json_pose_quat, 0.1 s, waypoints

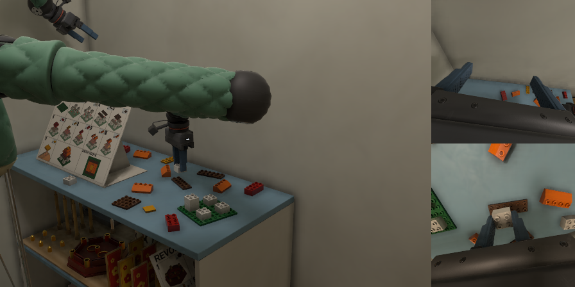R 654 -190 72, 1 0 -100, 24 97 0, 30. L 705 379 440, 75 -18 -64, -8 -98 18, 110. Base. Camera -312 -1281 643, 68 66 -32, 69 -72 -1
{"right": {"position": [0.654, -0.190, 0.072], "rotation": [0.003, 0.120, 0.993, 0.002], "gripper": 0.030}, "left": {"position": [0.705, 0.379, 0.440], "rotation": [0.099, 0.905, 0.000, 0.415], "gripper": 0.110}, "base": [0.000, 0.000, 0.000]}

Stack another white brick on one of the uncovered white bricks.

{"right": {"position": [0.643, -0.246, 0.072], "rotation": [0.001, 0.134, 0.991, 0.000], "gripper": 0.000}, "left": {"position": [0.705, 0.380, 0.440], "rotation": [0.100, 0.907, -0.001, 0.409]}}
